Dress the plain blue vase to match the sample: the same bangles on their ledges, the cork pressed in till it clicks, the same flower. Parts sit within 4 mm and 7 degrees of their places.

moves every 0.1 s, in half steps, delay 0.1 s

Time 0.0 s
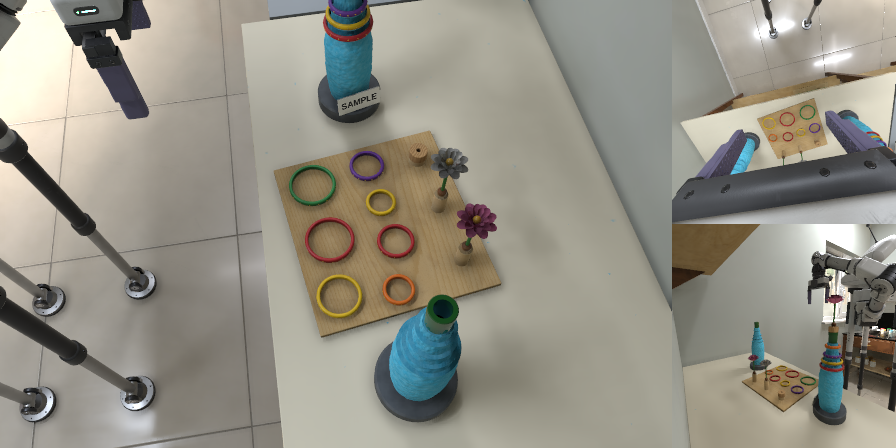C562 R451601353500600500486500599110e435582432

hold
R500502500500498500500
R503504500497496500500
R506508500497492500500
R507510498494486500500
R510516498492480501500
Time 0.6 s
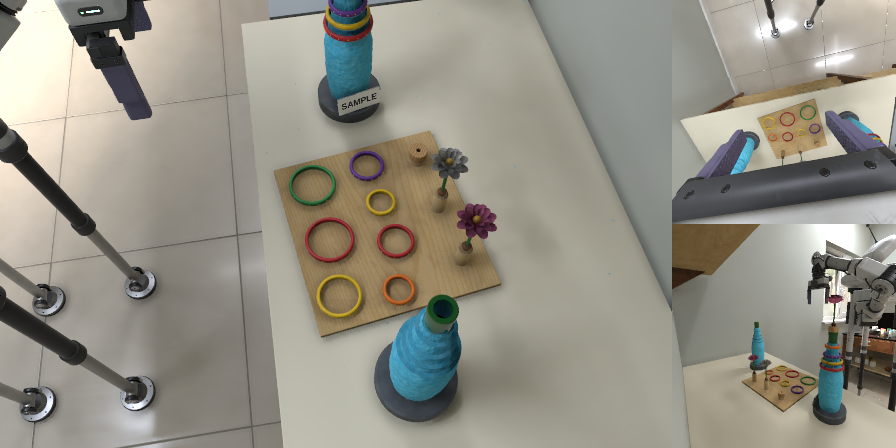C562 R451602353500600499483501599110e434583433

R513520498489476501500
R517524499489472501500
R517526499489468501500
R520528498486466501500
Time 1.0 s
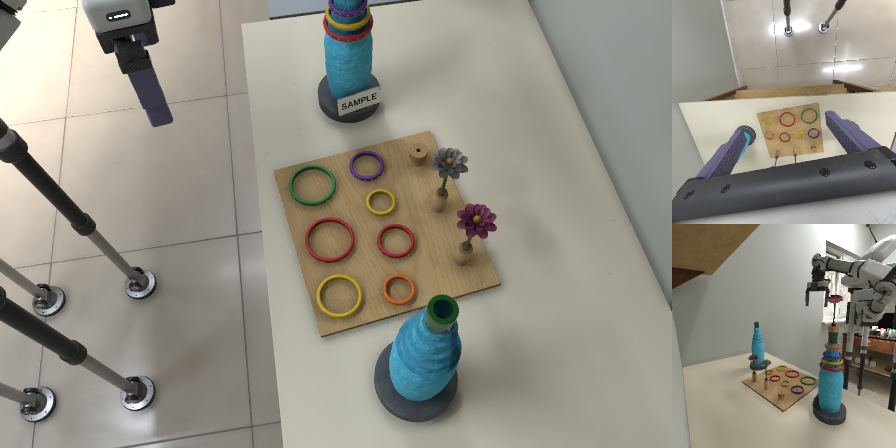C562 R454606352500600492468508594110e433585436

R518530497486466501497
R520528498486466501500
R518528497487466500496
R518528497486466501500
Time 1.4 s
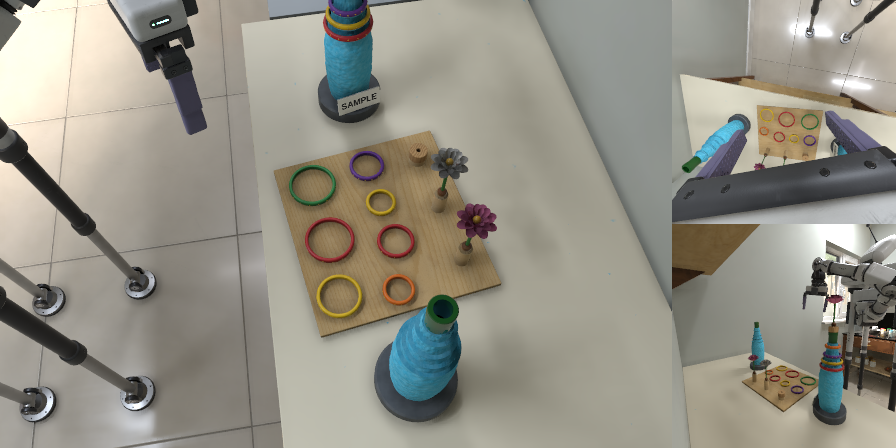C562 R458612352502599483446515583110e430589441

R518528497486468501500
R521528497486466501500
R521528497486466501500
R520528498487466500500
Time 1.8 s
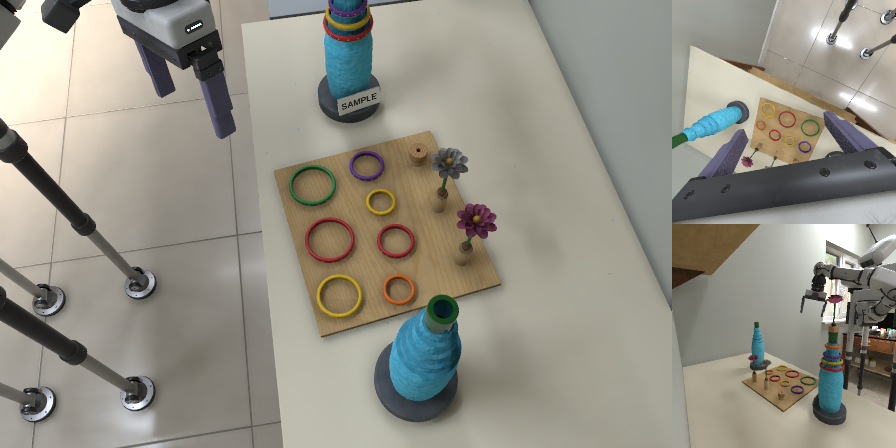C562 R462617351507597475428522566106e428592445

R520528498487468500497
R521526500486466501500e479506519
R521528500486466501500
R521526500486466501500
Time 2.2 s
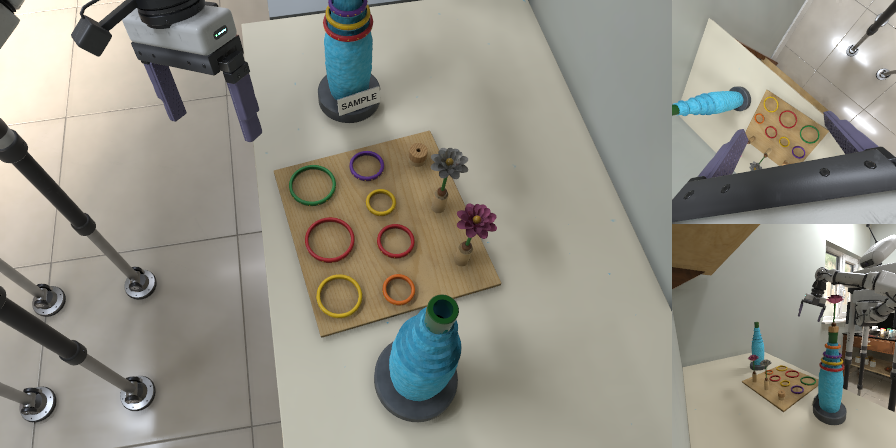C562 R466623351513594468415527545106e424595449

R520528498486468501500
R521528500486466501500
R521528500487466500500
R521526500487466500500
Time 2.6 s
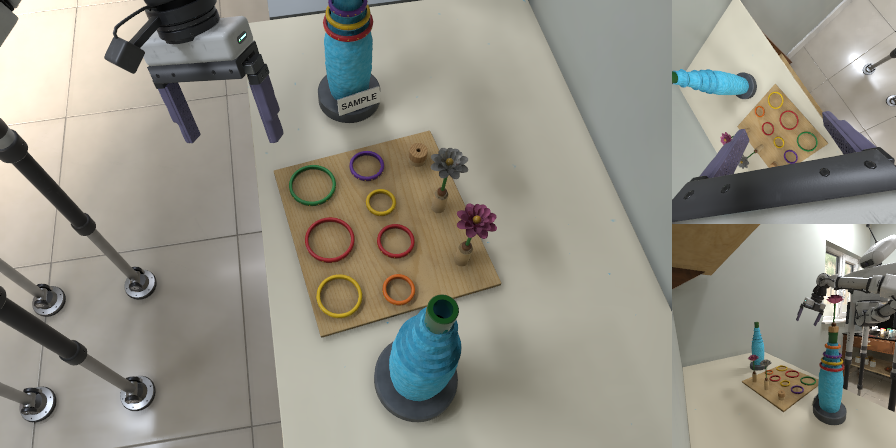C562 R470629351520591463407529520103e421596452

R521526500487466500497
R521526500486466501500
R521528500486468501500
R520528501486468501500
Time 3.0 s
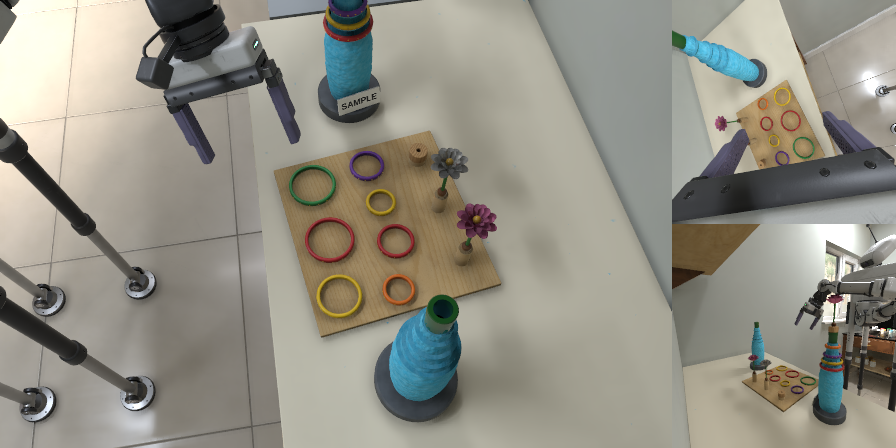C562 R474634351529587461405530495103e418597454

R520526501486466501500
R520526501486466501500
R521528500487466500500
R521528503487466500500
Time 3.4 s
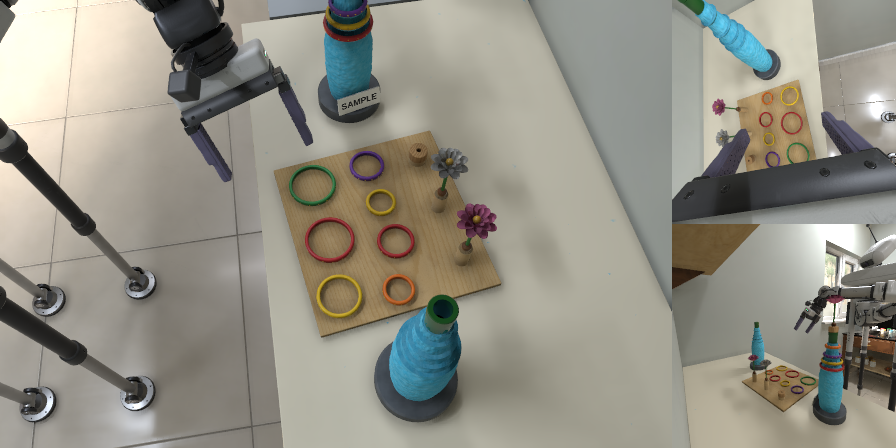C562 R479640351538584460409527470100e417597455

R520528501487466500500
R521526503486466501500
R520526501486466501497
R521528503486466501500
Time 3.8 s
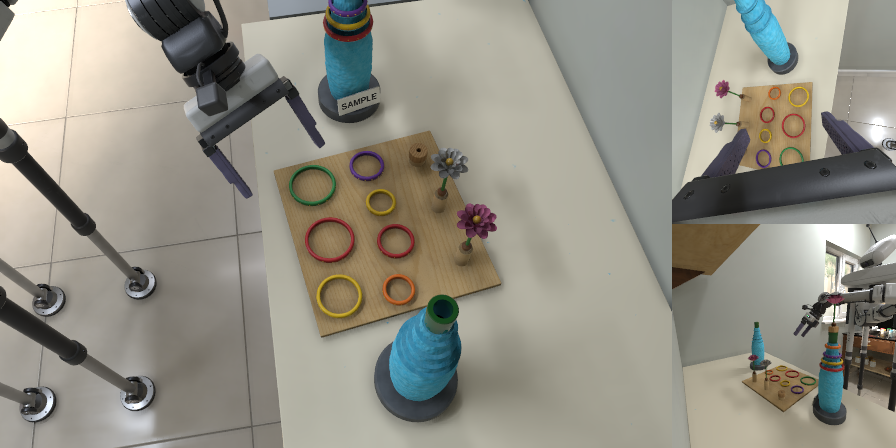C562 R483646351547580463419523446100e417597455

R520528501487466500500
R520528501487466500500
R520528501486466501500
R521528503486466501500
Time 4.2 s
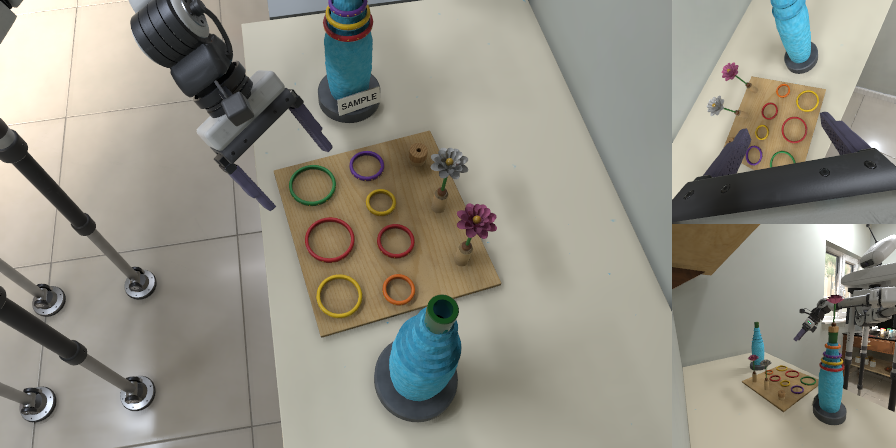C562 R487651352555577468434516427097e420599454

R520528504486466501500
R520528504487466500500
R519528503487466500497
R517536504487468500497
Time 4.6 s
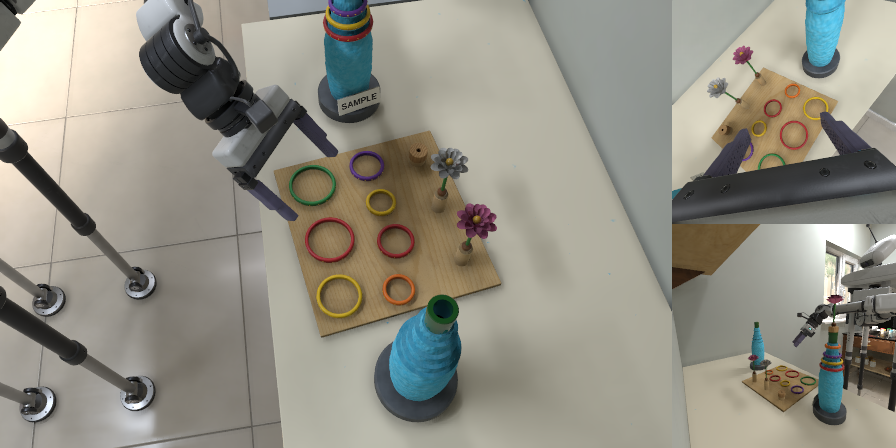C562 R491657352561575474453508412097e425604452

R515546505489470501500
R510558503492476501500
R507566501494484498500
R504568501498492496500
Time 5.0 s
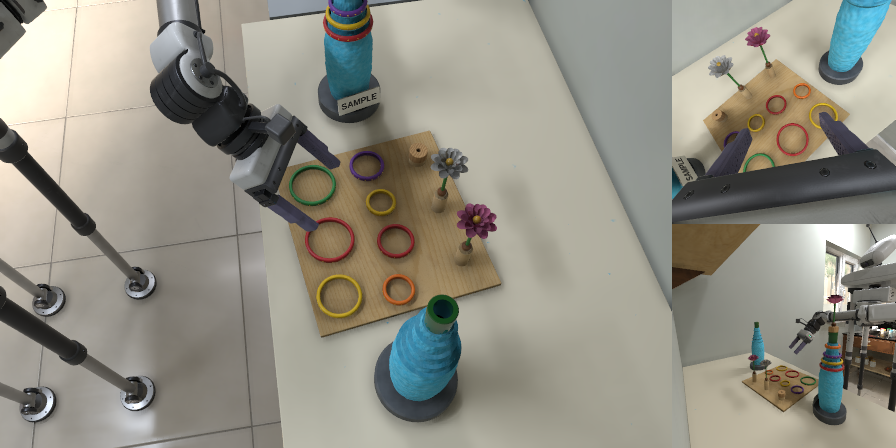C562 R494666353566573481473500404094e430613450

R502564501501494496500e513540490
R500556500e510534495
R500546500500496497500
R502534501
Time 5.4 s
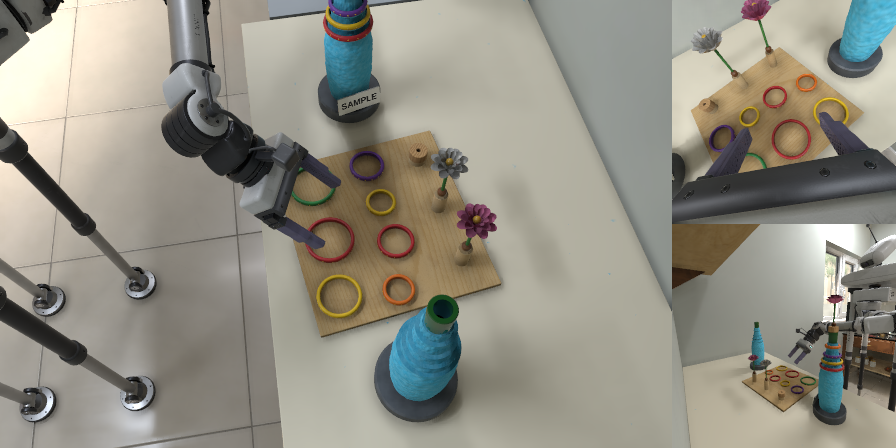C562 R495679353568571485477500403094e433622448

R500522503498498499500
R500512500500498500500
hold
hold
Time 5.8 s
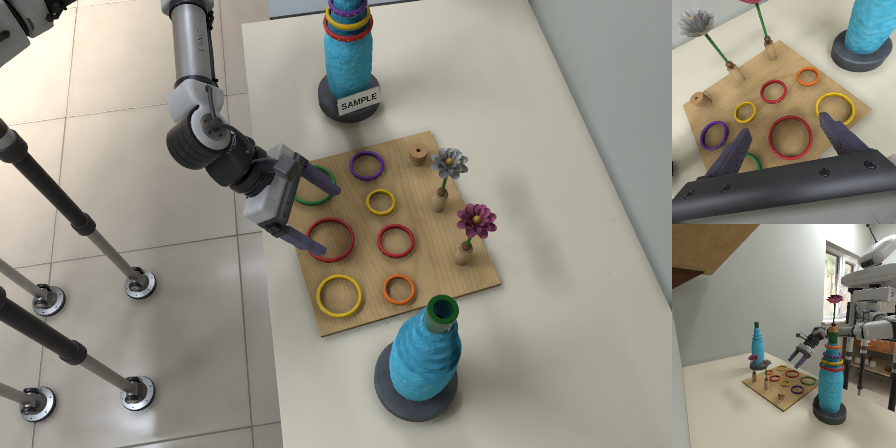C562 R495684353569571485479500402094e433627448

hold
R502506501
R503514500
R506526500e504510495
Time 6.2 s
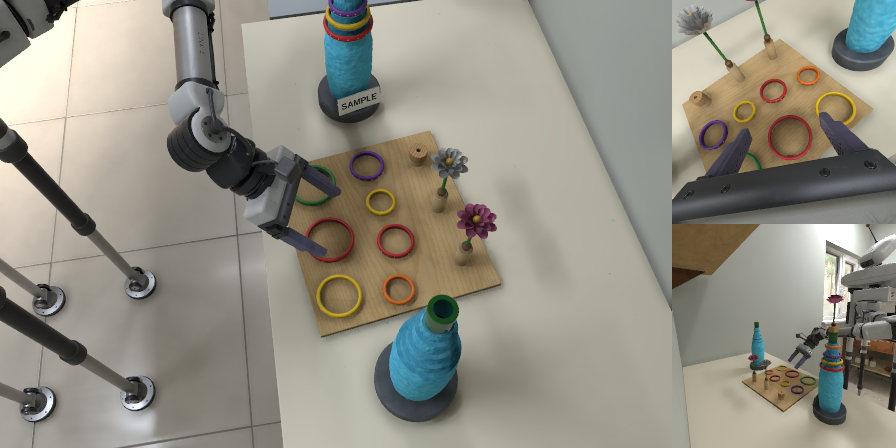C562 R495685353569571486479500402094e433627448

R507532498
R504536498
R501534498500500500497
R500532500
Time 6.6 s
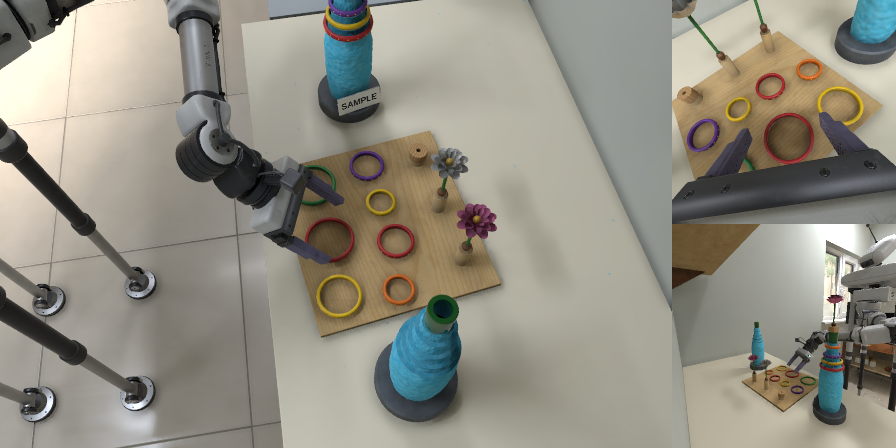C562 R496692353569571486479500402094e434630447

R500528500
R500522500
R501518498
R500512500
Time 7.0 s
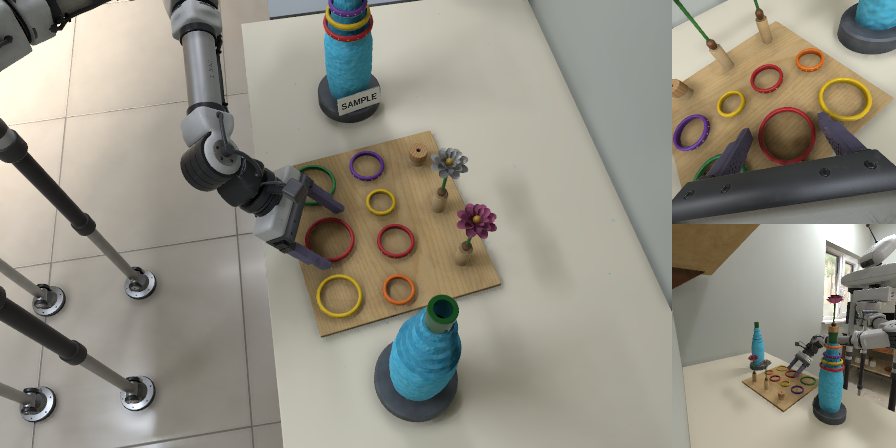C562 R496697353569571486479500402091e434634447

R500510500
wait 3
R500502500500500500497
hold
hold
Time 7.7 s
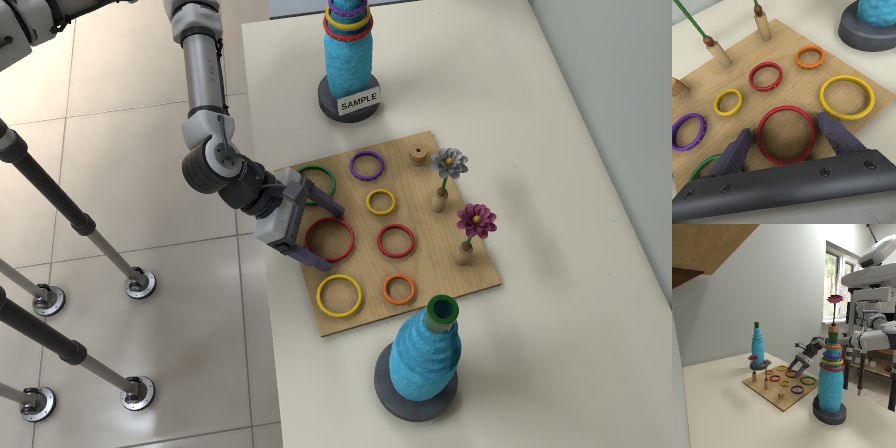C562 R496698353569571485479500402091e434636446

R500502500500500500497
R500502500500500500497
R500502500502500501497
R500502500500500503497
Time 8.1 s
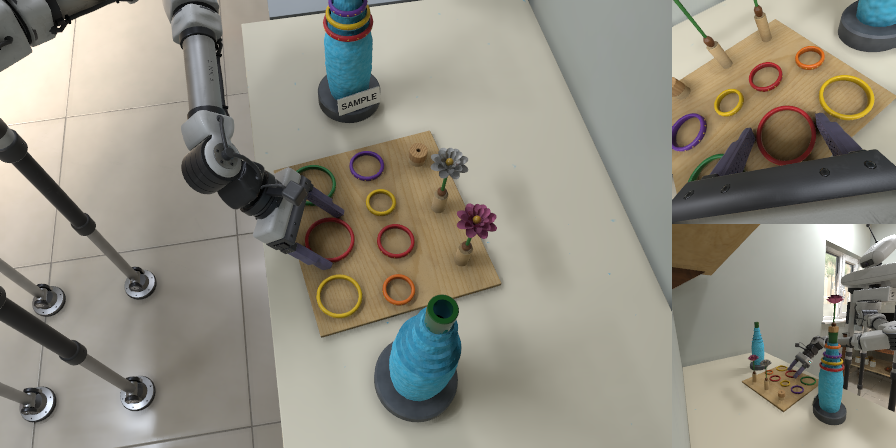C562 R496698353570570485479500402085e434636446

R502504501499500502497
R502502501500500500497
R500504500500500500497
R500504500500500500497
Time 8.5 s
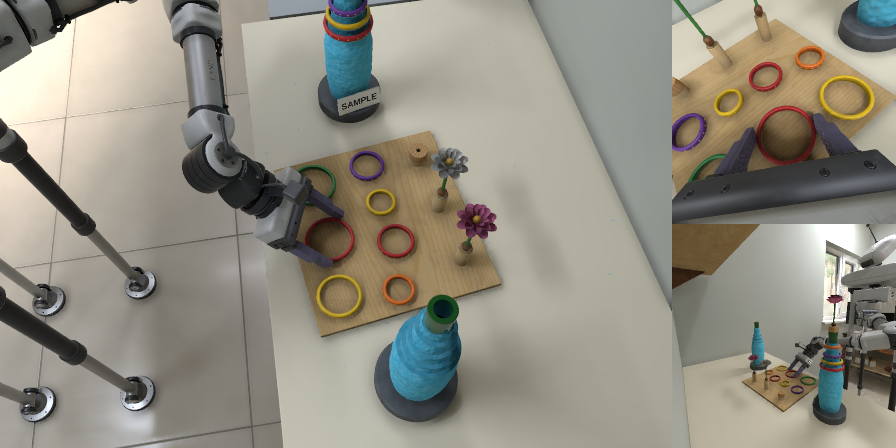C562 R496698353569571485479500402080e433636447

hold
R500502500500500500497
Re503492500
hold
hold
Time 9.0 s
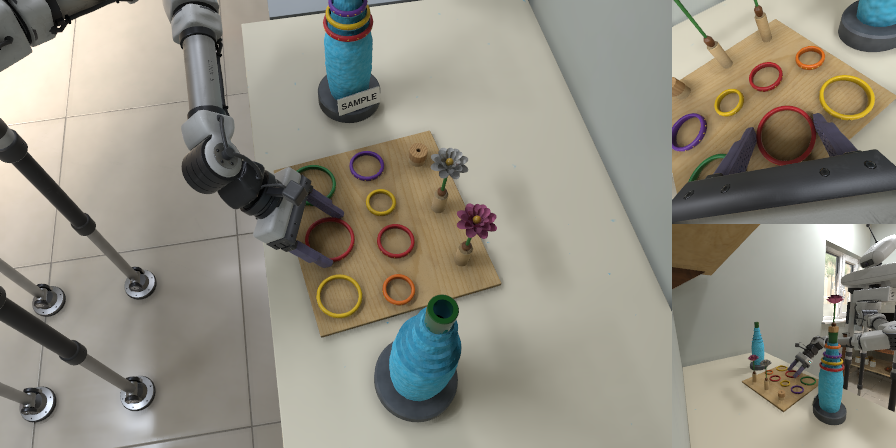C562 R496698353570570485479500402079e434636446

hold
R500496500
R500488500
R500472500
R500460500
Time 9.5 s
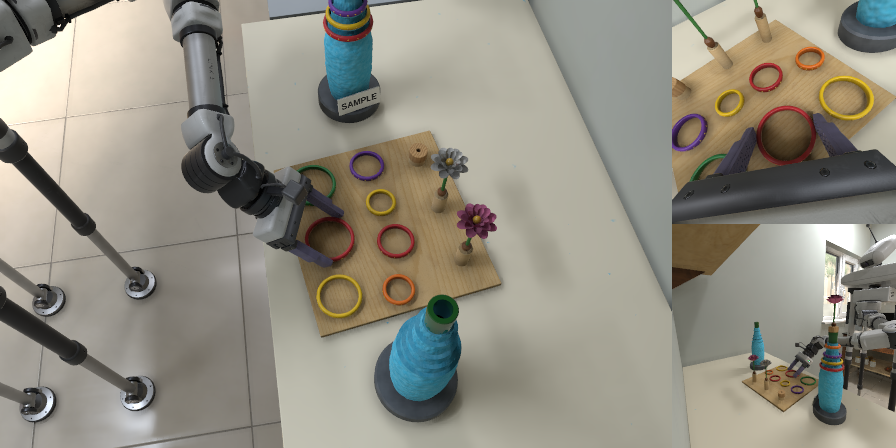C562 R496697353569570485479500402079e434635446

R501444498
R503436497e503452503
R504428493
R506426487500502500500
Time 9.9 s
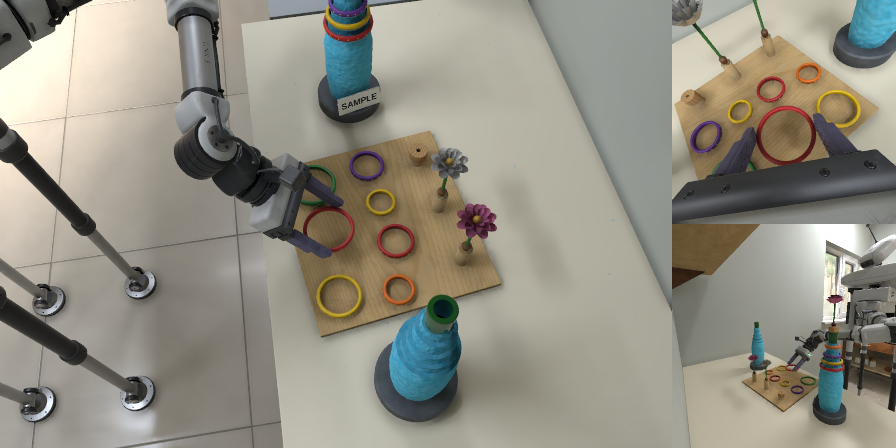C562 R497687352569570485479500402079e434628447

R511420478
R516414469500504500500
R518408463500506500500e519442474
R520408462500506500500e519442472
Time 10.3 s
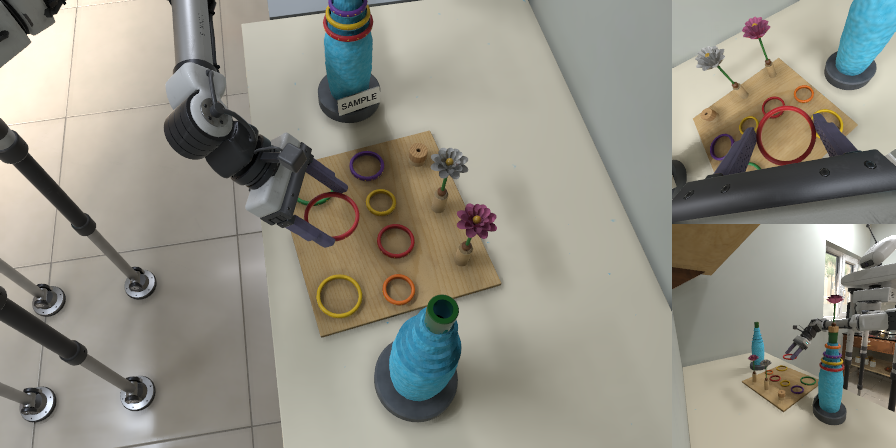C562 R499671348569570484478500403079e436618445

R520408462500506500500e518444470
R520408462500506500500
R520406462
R520408462500504500500
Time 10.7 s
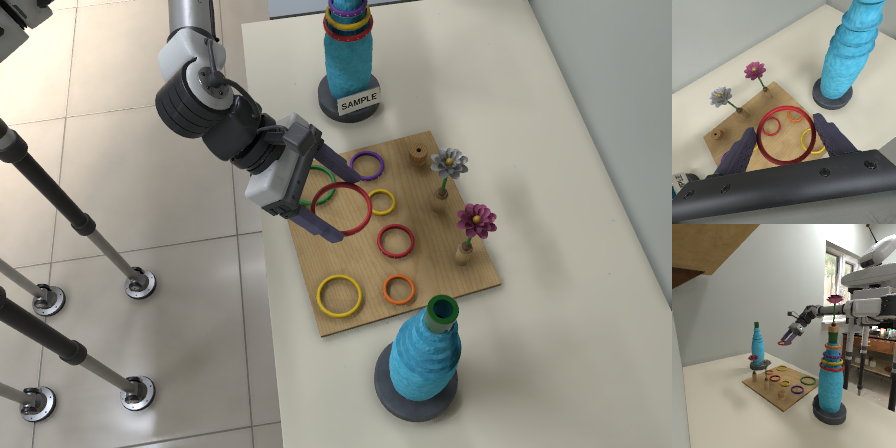C562 R502652341568571481474500404079e440607439

R518408460500506500500
R518410460500506500500
R521414457500506500500
R525422453
